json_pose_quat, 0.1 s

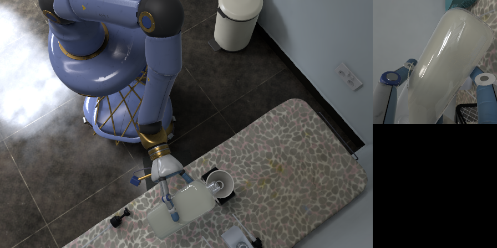R 517 407 914, 84 54 -8, -31 35 -88, 83, tips 0 -43 155, 41 33 153, -41 33 152. Camera 515 429 1729, -28 -6 -96, -19 98 -1
{"arm": {"position": [0.517, 0.407, 0.914], "rotation": [0.654, -0.544, 0.497, -0.173], "gripper": 0.083, "thumb": [0.000, -0.043, 0.155], "index": [0.041, 0.033, 0.153], "middle": [-0.041, 0.033, 0.152]}}

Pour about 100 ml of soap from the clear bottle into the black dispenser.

{"arm": {"position": [0.520, 0.404, 0.911], "rotation": [0.651, -0.559, 0.470, -0.206], "gripper": 0.068, "thumb": [0.000, -0.010, 0.148], "index": [0.027, 0.010, 0.152], "middle": [-0.028, 0.012, 0.151]}}
